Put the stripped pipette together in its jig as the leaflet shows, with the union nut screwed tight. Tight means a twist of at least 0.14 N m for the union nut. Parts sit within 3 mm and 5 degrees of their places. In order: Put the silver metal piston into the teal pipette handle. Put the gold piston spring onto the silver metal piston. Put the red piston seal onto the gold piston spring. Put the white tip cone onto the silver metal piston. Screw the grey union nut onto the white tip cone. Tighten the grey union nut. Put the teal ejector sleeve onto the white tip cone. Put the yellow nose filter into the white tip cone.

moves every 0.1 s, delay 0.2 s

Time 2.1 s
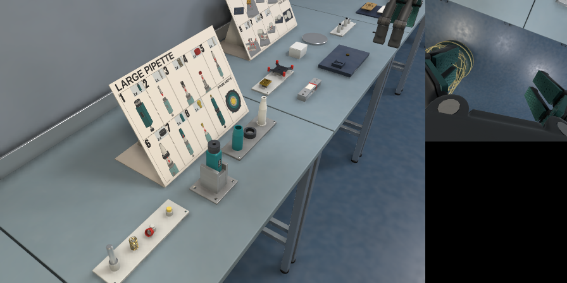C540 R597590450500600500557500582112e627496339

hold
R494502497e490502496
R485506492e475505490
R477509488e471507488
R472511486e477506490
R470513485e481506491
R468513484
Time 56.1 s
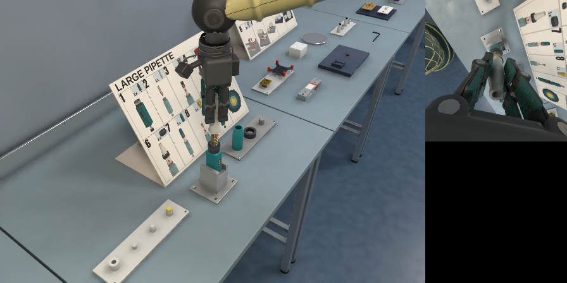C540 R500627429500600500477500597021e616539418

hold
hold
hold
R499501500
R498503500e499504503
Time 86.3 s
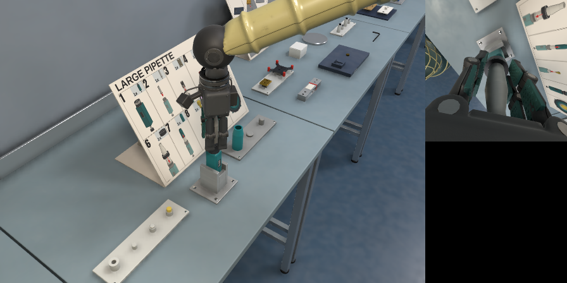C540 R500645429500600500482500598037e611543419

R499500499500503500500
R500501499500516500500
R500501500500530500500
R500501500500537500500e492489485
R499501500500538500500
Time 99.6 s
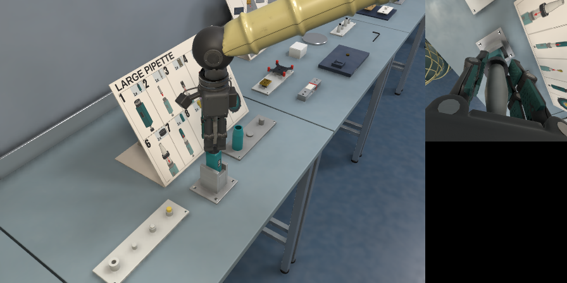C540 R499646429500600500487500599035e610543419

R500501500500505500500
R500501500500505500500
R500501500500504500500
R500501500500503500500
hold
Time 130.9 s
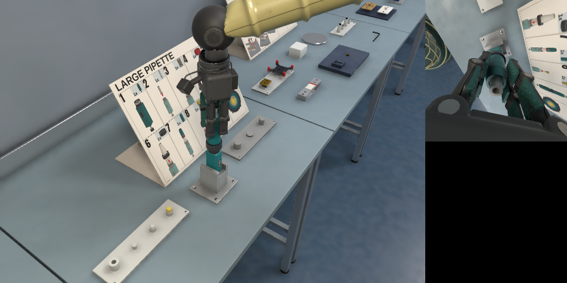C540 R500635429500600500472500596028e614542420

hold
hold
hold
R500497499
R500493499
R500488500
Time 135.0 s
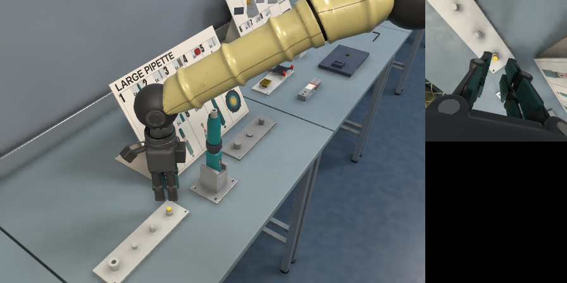C540 R472667405501600500500500600025e578553405

R501519499
R500514499
R500510499
R500507499
R499505499
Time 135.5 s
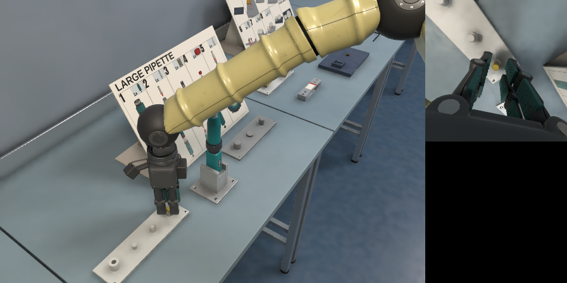C540 R472676404501600500500500600025e576556405

R499503499
R500501500
hold
hold
hold
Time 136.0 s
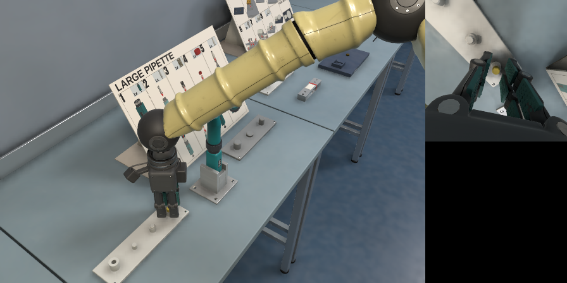C540 R472678404500600500500500600025e574557405

R500501499500500500497
R500502499500500500489
hold
hold
R500499500500500500486
hold
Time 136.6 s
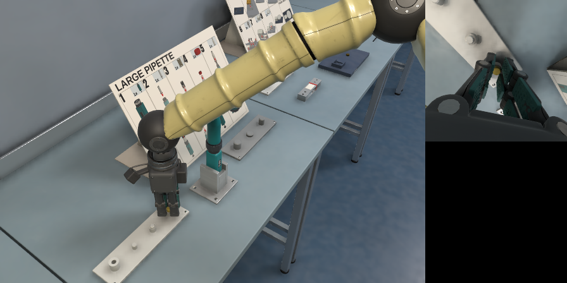C540 R472679404500600500500500600014e574558405

hold
hold
hold
hold
hold
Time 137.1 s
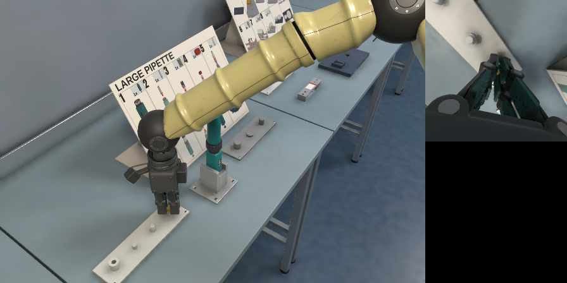C540 R472678404501600500500500600005e574558405

hold
R500495500e504500504
R500490500e506497503
R500485500
R500481500
R500478500
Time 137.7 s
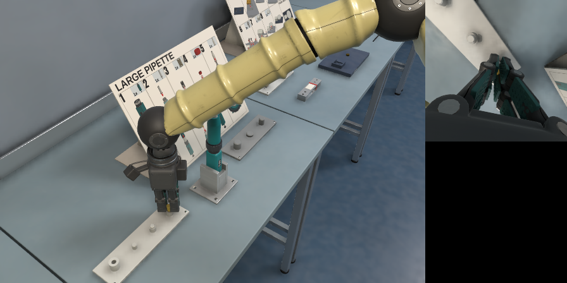C540 R472676404500600500500500600005e575557406

R500476501
R499473500
R499470499
R500468499e510489499
R500467500
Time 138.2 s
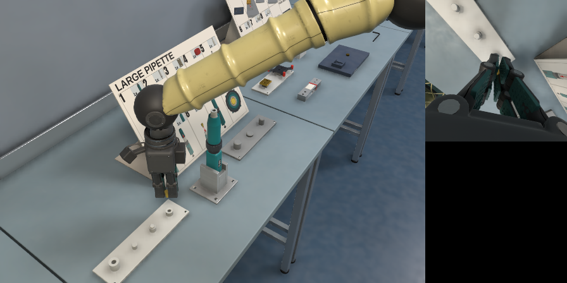C540 R472660404500600500500500600005e580550404

R500466501
R500465500
R501464499
R501463500
R503463503e512489499
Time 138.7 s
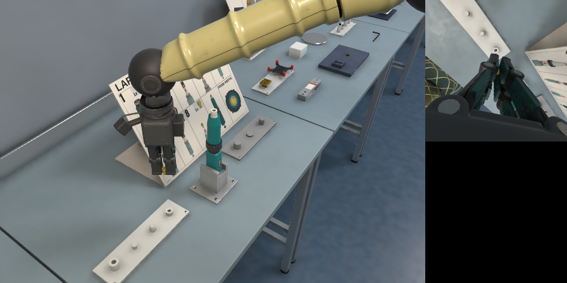C540 R472643404500600500500500600005e584544402

R507463506e515490502
R514467511
R519471516
R522475519
R523478520
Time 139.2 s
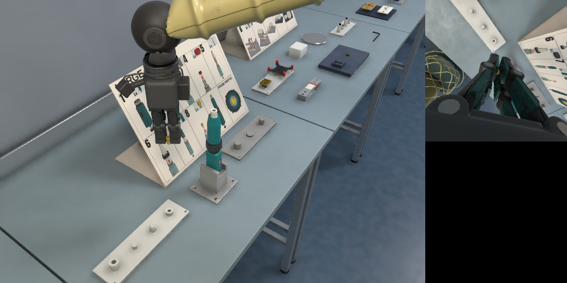C540 R478622409500600500500500600005e595536402

R523481520
R522483519500500500500
R521486519e522497511
R521490519
R519495519
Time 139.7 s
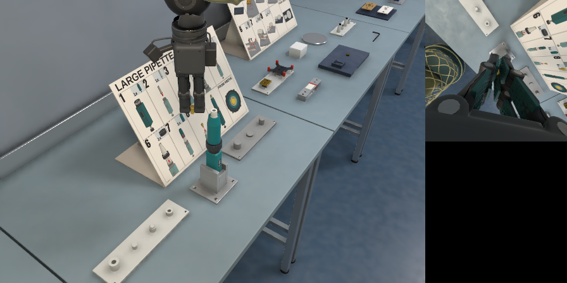C540 R489613419500600500500500600005e606532406

R516499518
R513504514
R509509510
R505511505
R501510501
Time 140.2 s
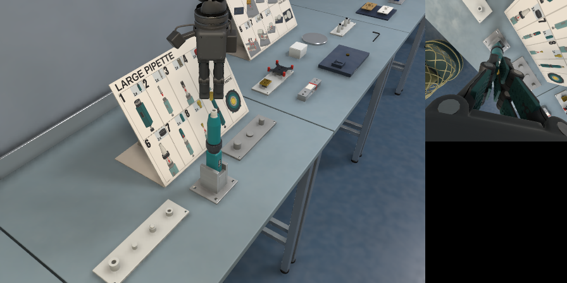C540 R499612429500600500500500600005e615532411

R500507499
R500505499
R500503500
R500503500
hold
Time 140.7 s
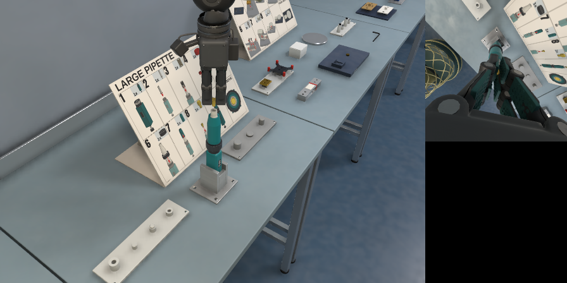C540 R499617430500600500500500600005e615533412

hold
hold
R500501499e501503503
R500502498
R501503499
R501503499
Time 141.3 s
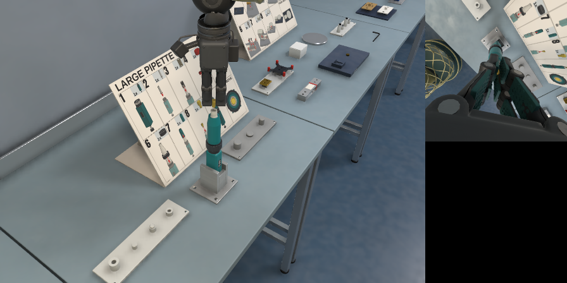C540 R499618429500600500500500600005e616534413

hold
hold
hold
hold
R499500500
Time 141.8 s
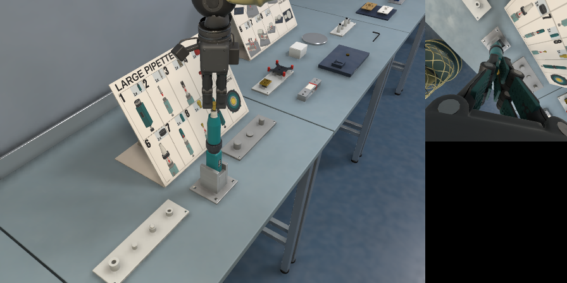C540 R500619429500600500500500600005e616534413

hold
R500501499
R500502499
R500502499
hold
R500501499
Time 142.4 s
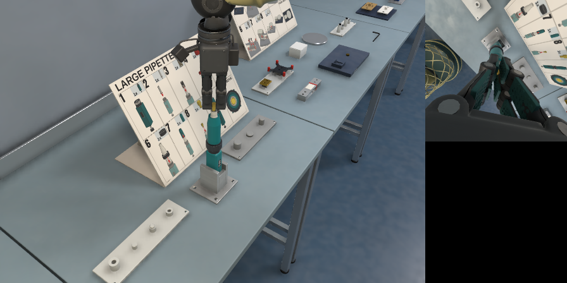C540 R499619429500600500500500600005e615534413

R500502499
R500502500
R500502500
hold
hold
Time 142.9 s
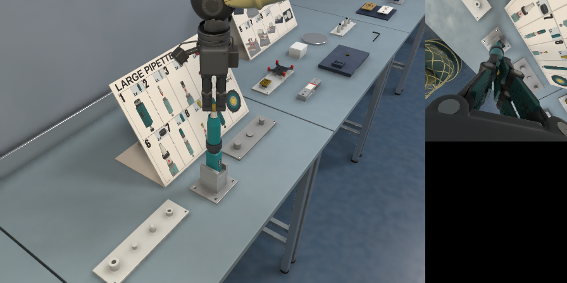C540 R499620429500600500500500600005e615534413

hold
R500501500
R500502500
R500502500
R500502500
R500502499
R500502499
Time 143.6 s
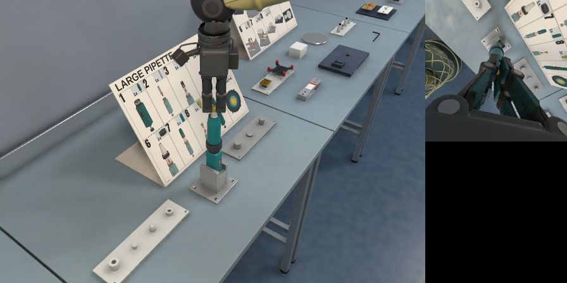C540 R499621429500600500500500600005e615534413

R499503500
hold
R500504500
hold
hold
hold
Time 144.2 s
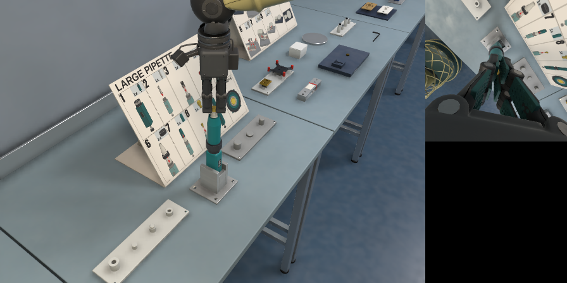C540 R500622429500600500500500600005e615534413

R499503500
R499501500
R500499500
R500498499
R500497499
hold
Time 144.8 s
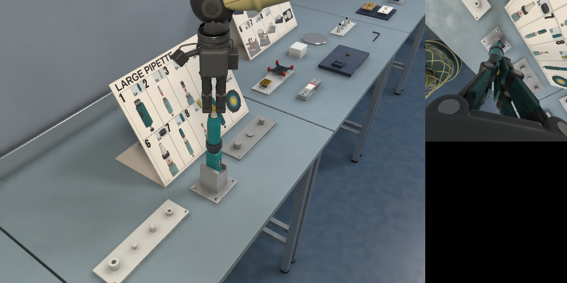C540 R499622429500600500500500600005e615534413

hold
hold
R500500500
R500501500
R500502500
R500502500
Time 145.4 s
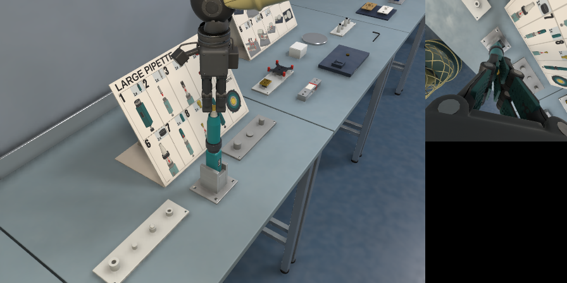C540 R499621429500600500500500600005e615534413

hold
hold
R500501499500500500524
hold
hold
hold
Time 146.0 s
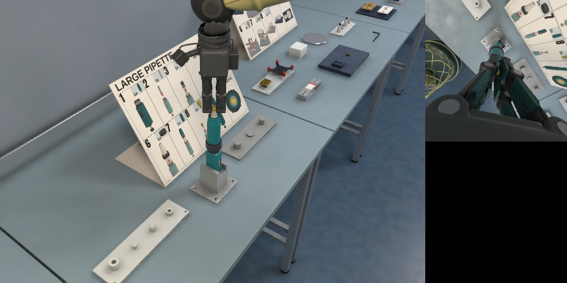C540 R500622429500600500500500600005e615534413

hold
R500500500
R500497500500500500510
R500494500
R500491499500500500511
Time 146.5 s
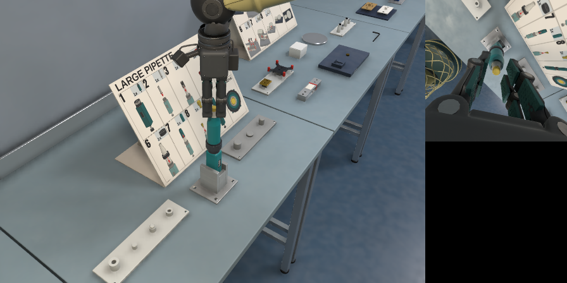C540 R500622429500600500500500600030e615534413

R500488499
R500483499500500500511
R501478499e504496498
R504474498500500500510e508494498
R509473497e512491496
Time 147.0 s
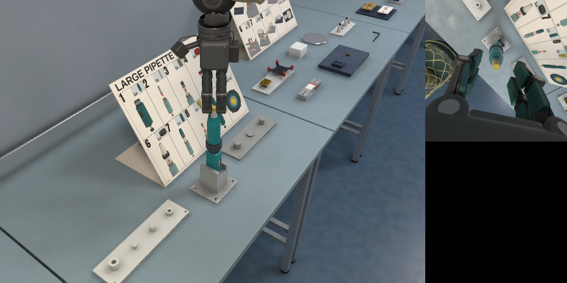C540 R500616429500600500500500600060e616533412

R516475494500500500511e518489496
R523479491e525489497
R528484490500500500511e528489498
R529489489e529490498
R527492489500500499511e527492499
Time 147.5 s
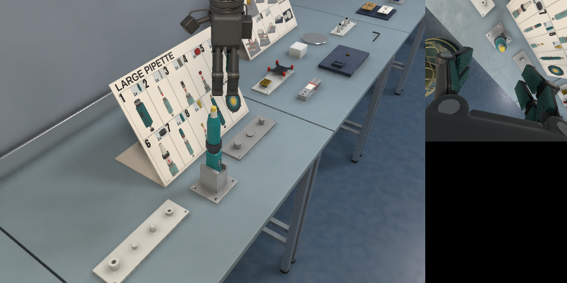C540 R506603427500600500500500600081e625528410

R525493490
R521493492500500500512
R516494494
R510496496
hold
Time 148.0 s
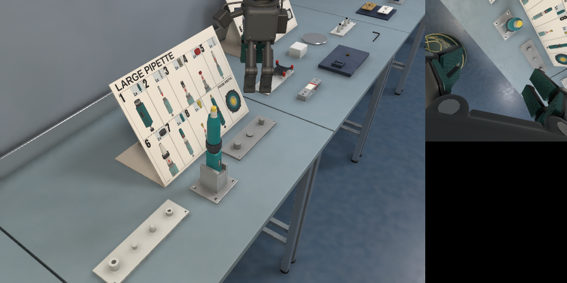C540 R522598421499600501500499600112e641523409

hold
hold
hold
hold
hold
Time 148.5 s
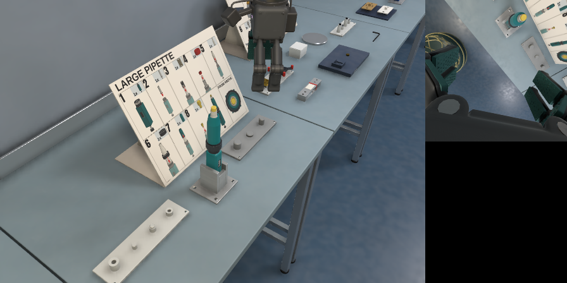C540 R523597421500600500500500600112e642523409

hold
hold
hold
hold
hold
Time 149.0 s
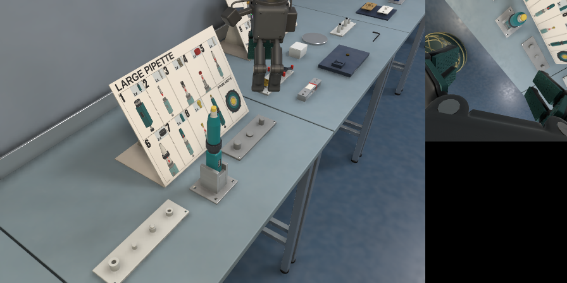C540 R523597421500600500500500600112e642523409

hold
hold
hold
hold
hold
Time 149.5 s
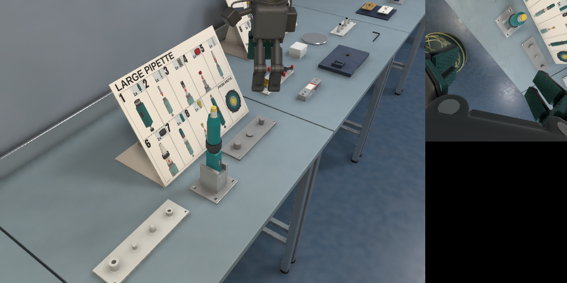C540 R523597421500600500500500600112e642523409

done
